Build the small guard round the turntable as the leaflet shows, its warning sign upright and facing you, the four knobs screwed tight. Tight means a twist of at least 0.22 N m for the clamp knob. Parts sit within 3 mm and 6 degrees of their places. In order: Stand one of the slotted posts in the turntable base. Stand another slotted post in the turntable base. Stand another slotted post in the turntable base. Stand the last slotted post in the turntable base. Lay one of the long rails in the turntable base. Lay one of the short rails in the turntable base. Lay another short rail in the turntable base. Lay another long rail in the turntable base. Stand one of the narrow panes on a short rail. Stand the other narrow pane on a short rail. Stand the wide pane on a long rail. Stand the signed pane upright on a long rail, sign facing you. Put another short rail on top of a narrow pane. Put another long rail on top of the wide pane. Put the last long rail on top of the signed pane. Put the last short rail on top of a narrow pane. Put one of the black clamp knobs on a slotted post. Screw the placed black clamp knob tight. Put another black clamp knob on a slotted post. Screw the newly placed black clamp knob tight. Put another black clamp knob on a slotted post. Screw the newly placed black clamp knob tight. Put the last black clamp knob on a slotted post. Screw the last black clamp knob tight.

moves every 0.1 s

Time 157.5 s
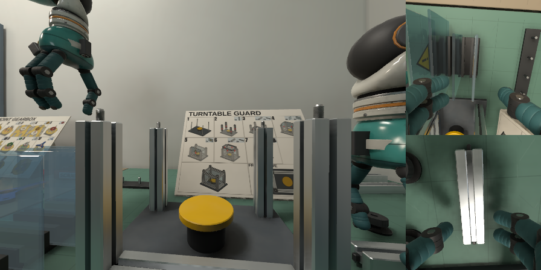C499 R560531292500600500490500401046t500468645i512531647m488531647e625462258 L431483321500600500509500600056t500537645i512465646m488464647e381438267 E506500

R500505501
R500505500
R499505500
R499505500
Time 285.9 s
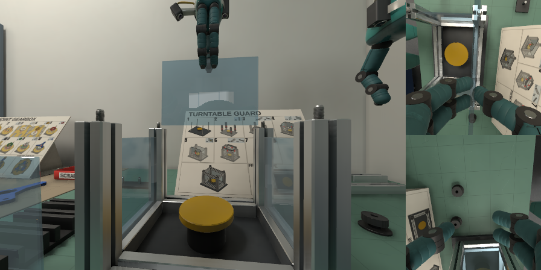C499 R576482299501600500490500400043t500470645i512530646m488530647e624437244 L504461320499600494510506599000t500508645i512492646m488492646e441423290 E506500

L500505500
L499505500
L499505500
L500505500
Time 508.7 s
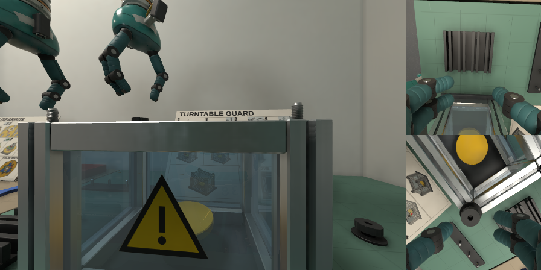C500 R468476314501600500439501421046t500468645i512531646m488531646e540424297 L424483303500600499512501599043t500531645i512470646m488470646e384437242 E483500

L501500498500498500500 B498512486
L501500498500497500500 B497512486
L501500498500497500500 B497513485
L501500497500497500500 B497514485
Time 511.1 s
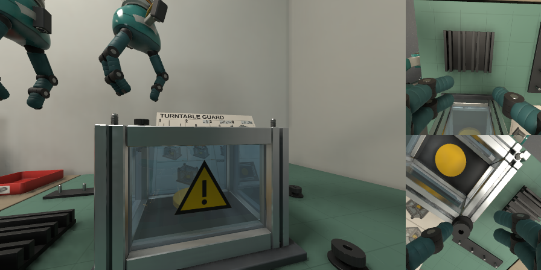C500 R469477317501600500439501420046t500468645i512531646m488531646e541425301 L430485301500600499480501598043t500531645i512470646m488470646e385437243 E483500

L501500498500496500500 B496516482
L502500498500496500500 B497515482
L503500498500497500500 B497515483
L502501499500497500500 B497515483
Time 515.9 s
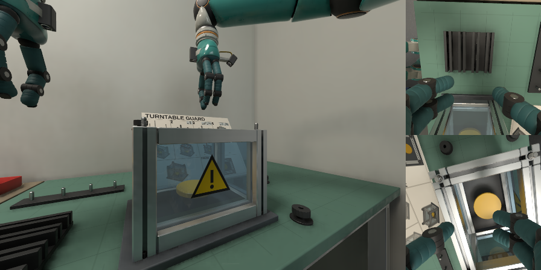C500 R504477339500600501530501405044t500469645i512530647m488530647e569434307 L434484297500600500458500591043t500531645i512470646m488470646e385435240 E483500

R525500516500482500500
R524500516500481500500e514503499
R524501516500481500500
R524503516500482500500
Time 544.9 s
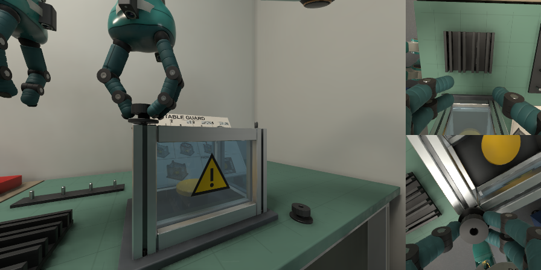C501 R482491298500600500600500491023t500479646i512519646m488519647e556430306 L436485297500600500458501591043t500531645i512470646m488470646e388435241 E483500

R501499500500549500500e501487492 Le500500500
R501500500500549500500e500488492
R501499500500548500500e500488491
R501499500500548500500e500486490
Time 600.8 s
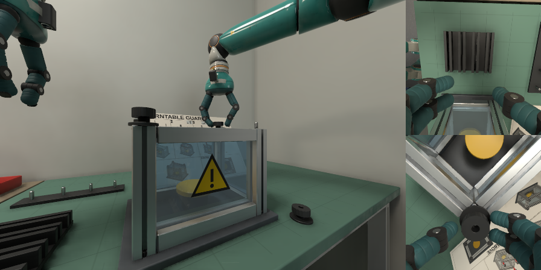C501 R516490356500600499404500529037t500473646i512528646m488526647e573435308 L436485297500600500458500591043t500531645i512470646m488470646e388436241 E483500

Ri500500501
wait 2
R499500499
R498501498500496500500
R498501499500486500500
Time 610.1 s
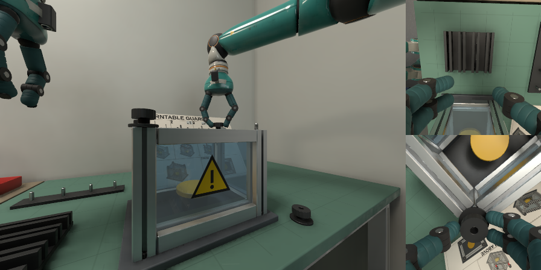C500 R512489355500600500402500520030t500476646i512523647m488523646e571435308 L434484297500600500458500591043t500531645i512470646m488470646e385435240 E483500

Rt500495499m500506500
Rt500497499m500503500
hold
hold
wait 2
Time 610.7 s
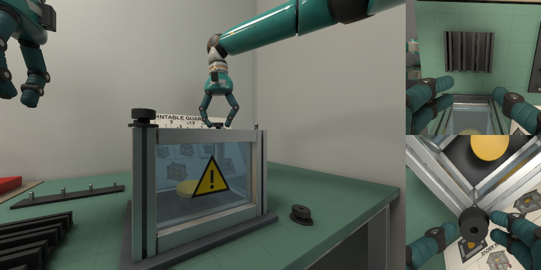C500 R512490355500600500402500520038t500472645i512527647m488527646e571435308 L434484297500600500458500591043t500531645i512470646m488470646e385435240 E483500

R500501500500497500500
R500501500500487500500
R501500500500475500500
R501500500500462500500
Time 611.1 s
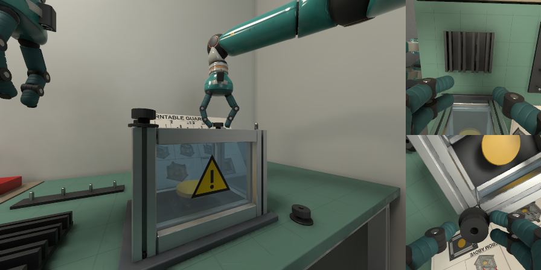C500 R512490355500600500400500493038t500472645i512527647m488527646e571436308 L434484297500600500458500591043t500531645i512470646m488470646e385435240 E483500

R500500500500453500500
R500500500500449500500e500504502
R500500500500448500500e500503501
R500500500500448500500e500504502
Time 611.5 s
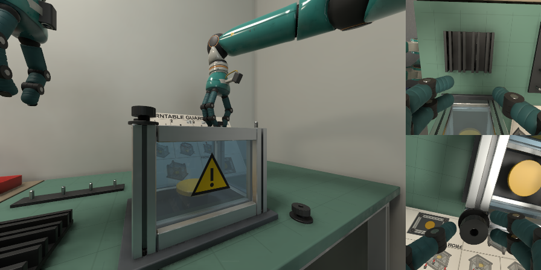C501 R515490355500600500426500432038t500472645i512527647m488527646e574439310 L436485297500600500458500591043t500531645i512470646m488470646e388436241 E483500

R500499500500449500500
R500499500500449500500
R500502500500448500500
R500500500500448501500
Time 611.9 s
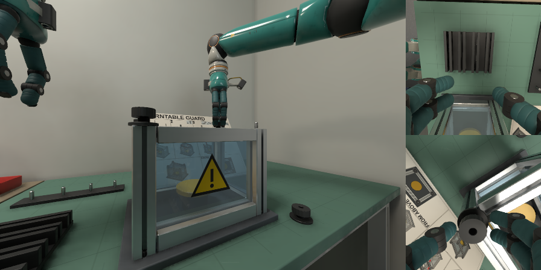C501 R515490355500600500505500400038t500472645i512527647m488527646e575442311 L436485297500600500458500591043t500531645i512470646m488470646e388436241 E483500

R500500500500449500500
R500500500500449500500
R500500500500448500500e500502501
R500500500500448500500
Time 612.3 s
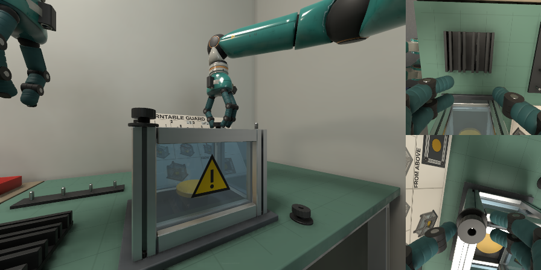C501 R516491355500600500567500425038t500472645i512527647m488527646e575444312 L436485297500600500458500591043t500531645i512470646m488470646e388436241 E483500

R499500500500448500500
R499502500500448500500
R499499500500449501500
R500500499500449501500
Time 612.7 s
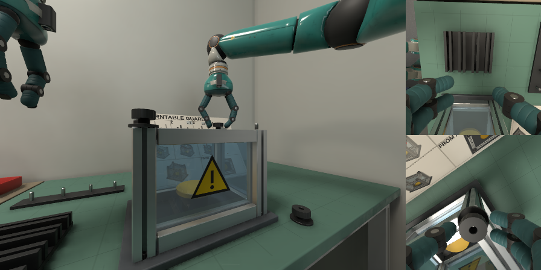C500 R512490355499600499600501503038t500472645i512527647m488527646e572446312 L434484297500600500458501591043t500531645i512470646m488470646e385435240 E483500

R501500500500448500500
R501500500501448500500e500501501
R500501500500448500500
R500500500500449500500
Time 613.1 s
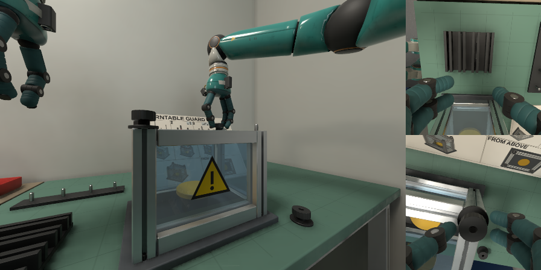C500 R513491355500600499568501573038t500472645i512527647m488527646e572447312 L434485297500600500458500591043t500531645i512470646m488470646e385435240 E483500

R500500500500449500500
R500499500500448500500
R500500500500448500500
R500500500500448500500
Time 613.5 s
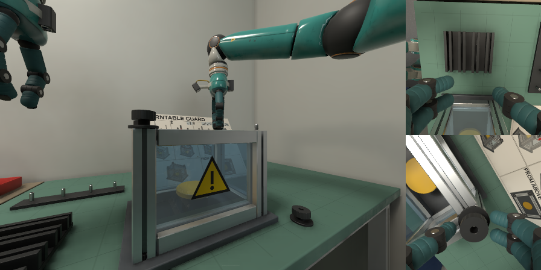C500 R512490355500600500497500600038t500472645i512527647m488527646e572450313 L434485297500600500458500591043t500531645i512470646m488470646e385435240 E483500

R500500500500452500500
R500500500500462500500
R500500500500473500500e500499500
R500500500500486500500e501497499
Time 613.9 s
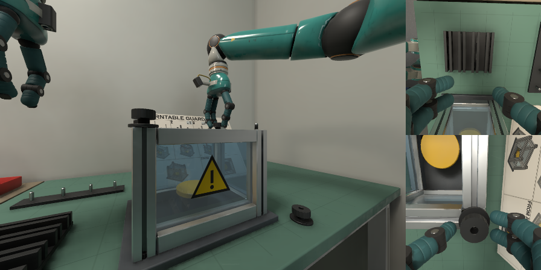C500 R512490355500600500448500586038t500472645i512527647m488527646e572450313 L434484297500600500458501591043t500531645i512470646m488470646e385435240 E483500

hold
hold
hold
Rt500505500i500494500m500495500
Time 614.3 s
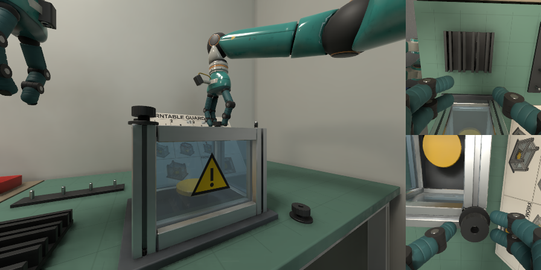C501 R515490356500600500448500585038t500472645i512527647m488527646e575450314 L436484297500600500458500591043t500531645i512470646m488470646e388436241 E483500

hold
Ri500494500
Rt500505500i500494500m500495500
Rt500505500i500494499
Rt500499500i500499499m500495500
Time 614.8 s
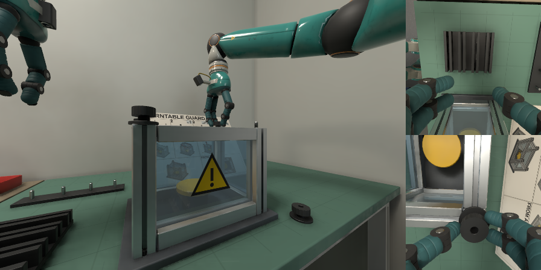C501 R515490356500600500448500585026t500478646i512521647m488520647e575450314 L436484297500600500458500591043t500531645i512470646m488470646e388436241 E483500

Rt500502499i500497499m500499500
Rt500507498i500493498m500496499
R500500500500503500500t500510497i500491498m500495498
R500500500500512500500t500508498i500493498
R500500500500523500500i500493498m500495498
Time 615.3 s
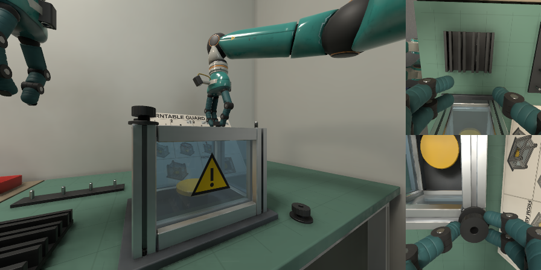C501 R515490356500600500455500589024t500479645i512520647m488520646e575450314 L436484297500600500458500591043t500531645i512470646m488470646e388436241 E483500

R500500500500536500500
R500500500500545500500
R500499500500547500500
R500499500500548500500
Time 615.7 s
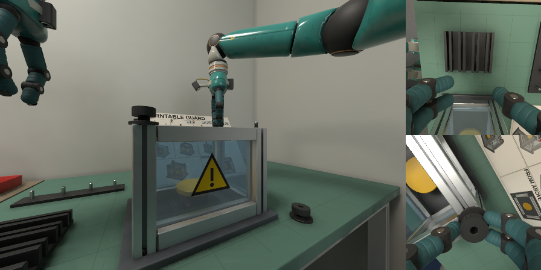C501 R515490356500600500514500599024t500478645i512520647m488520646e575449314 L436484297500600500458500591043t500531645i512470646m488470646e388436241 E483500

R500500500500548500500
R501500500500548500500e501494498
R501500500500548500500e501493498
R500500500500549500500t500509497i500493498e501494498
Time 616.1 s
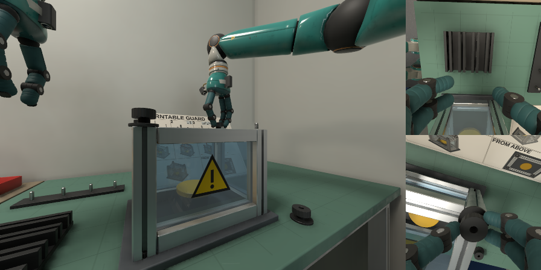C501 R515491355500600500576500565024t500478646i512519647m488519646e575448313 L436485297500600500458500591043t500531645i512470646m488470646e388436241 E483500

R501500499500549500500t500511497i500492498m500494499
R501500499500548500500t500512496i500491497m500494498
R501499500500548500500
R501499500500548500500
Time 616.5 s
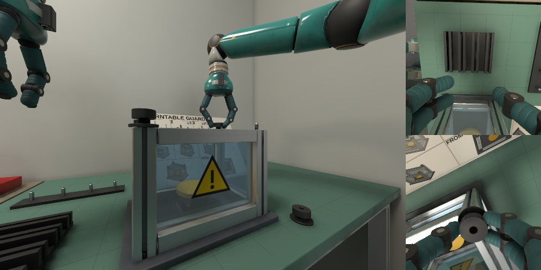C500 R512490355499600500600501506024t500478646i512519647m488519646e572445312 L434484297500600500458501591043t500531645i512470646m488470646e385435240 E483500

R501499500500548499500
R501499500499548499500
R501499500500548500500e500493497
R501499500500548500500e500492497
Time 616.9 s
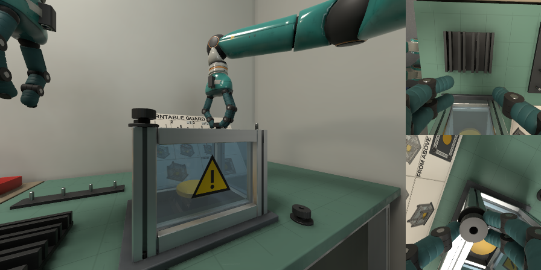C500 R512490355500600500573500432024t500478646i512519647m488519646e572444311 L434484297500600500458501591043t500531645i512470646m488470646e385435240 E483500

R501499499500548500500
R501499499500548500500
R501499499500549500500
R501499499499549500500
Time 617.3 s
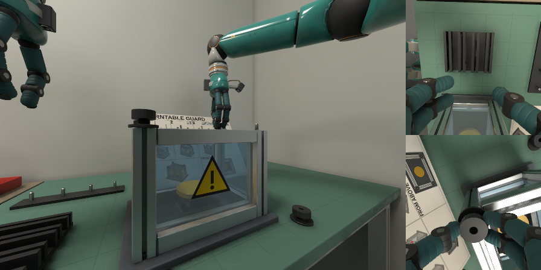C500 R512490355500600500509500400024t500478646i512519647m488519646e572442310 L434485297500600500458501591043t500531645i512470646m488470646e385435240 E483500

R501499499499548500500
R501499499500548499500e498492497
R500499499500548499500e498491496
R500499499500548500500
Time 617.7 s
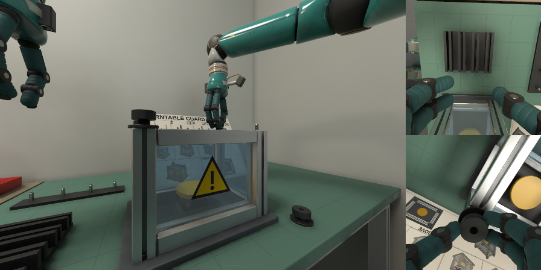C500 R512491355500600500440500420024t500478645i512519647m488519646e571439309 L434485297500600500458500591043t500531645i512470646m488470646e385435240 E483500

R501499499500548500500
R501499499500548500500
R500499499499548500500
R500499499500545500500
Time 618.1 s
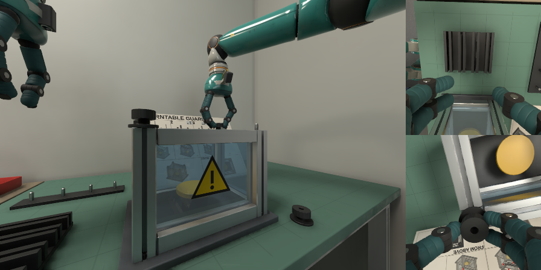C500 R512490355500600500402500480024t500479645i512519647m488520646e571437309 L434484297500600500458500591043t500531645i512470646m488470646e385435240 E483500

R500499499500536500500
R500499499500525500500t500509497i500493498m500495499
R500499499500512500500t500508497
Ri500494498
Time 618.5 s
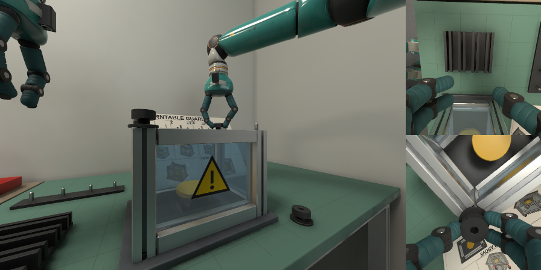C500 R512490355500600500402500519024t500479645i512520647m488520646e571436308 L434484297500600500458500591043t500531645i512470646m488470646e385435240 E483500

hold
R500499499500500500500t500509497i500493498
Rt500508497
Rt500505498i500495499m500497499
Rt500501500i500499500m500499500
Rt500499500i500501500m500501500
Rt500498500i500502500m500502500
Rt500497500i500504500m500504500
Rt500495500i500506500m500505500
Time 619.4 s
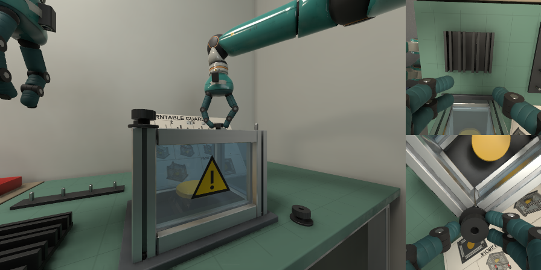C500 R512490355500600500402500519029t500476646i512522647m488522647e571436308 L434484297500600500458500591043t500531645i512470646m488470646e385435240 E483500

hold
Ri500503499
hold
hold
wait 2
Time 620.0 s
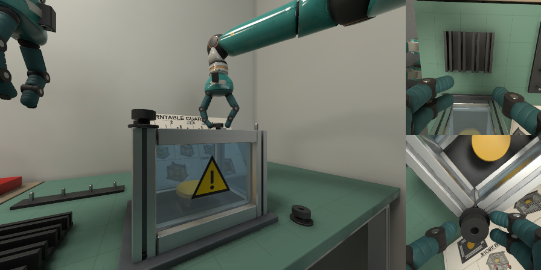C500 R512490355500600500402500519038t500472646i512527646m488526647e571436308 L434484297500600500458500591043t500531645i512470646m488470646e385435240 E483500

R500500500500497500500
R500501500500487500500
R500501500500475500500e500500500
R500500500500462500500
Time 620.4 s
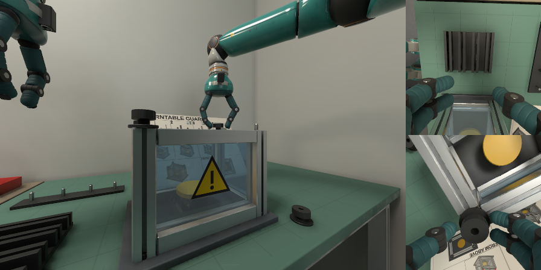C500 R512491355500600500400500499038t500472646i512527646m488526647e571437308 L434484297500600500458500591043t500531645i512470646m488470646e385435240 E483500

R500499500500453500500
R500500500500449500500
R500500501500449500500
R500500500500449500500
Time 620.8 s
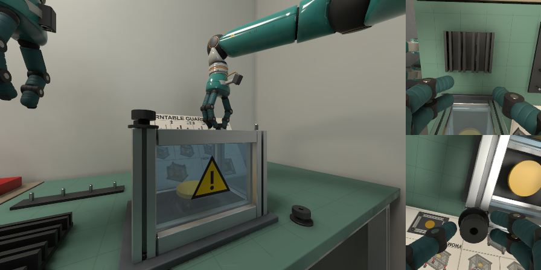C500 R512490355500600500434500425038t500472646i512527646m488527647e571439309 L434485297500600500458500591043t500531645i512470646m488470646e385435240 E483500

R500500500500448500500
R500500500500448500500
R500500500500449500500
R500500500500449500500e500503501
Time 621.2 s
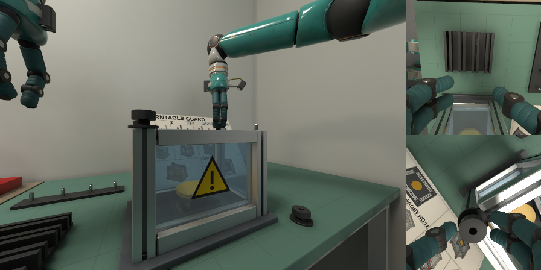C500 R513490354500600500505500400038t500472646i512527646m488527647e572442311 L434484297500600500458500591043t500531645i512470646m488470646e385435240 E483500

R499501500500448500500e499502501
R499500500500448500500e500504501
R500498500500449501500e501503501
R501501500500449500500
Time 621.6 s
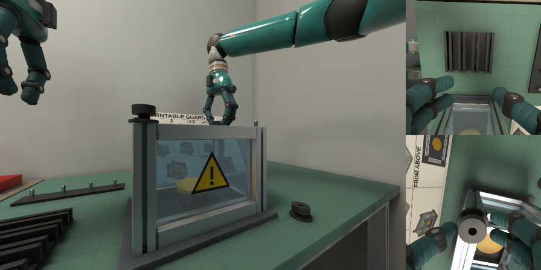C501 R515490356500600500574500433038t500472646i512527646m488527647e575443312 L436484298500600500458500591043t500531645i512470646m488470646e388436242 E483500

R500498500500448500500
R500501500500448500500
R500501500500449500500
R501500500500449500500
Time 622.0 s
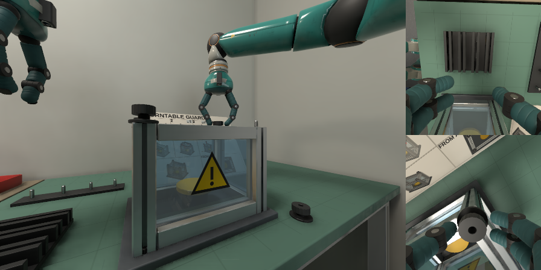C501 R516490356500600500600500504038t500472646i512527646m488527647e575445313 L436484297500600500458500591043t500531645i512470646m488470646e388436241 E483500

R500500500500448500500e500502501
R500500500500448500500e500501500
R500500500500449501500
R500502500500449500500
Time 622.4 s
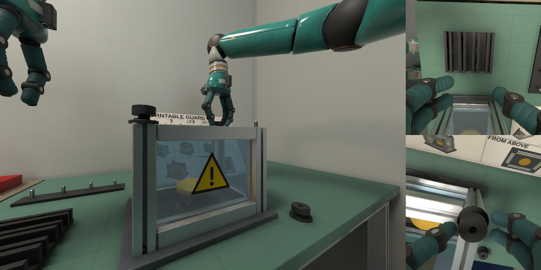C501 R515490356499600499568501573038t500472646i512527646m488527647e575447314 L436484298500600500458501591043t500531645i512470646m488470646e388436242 E483500

R500498500500448500500
R500500499500448500500
R500501500500449500500
R500501500500449500500e500501500
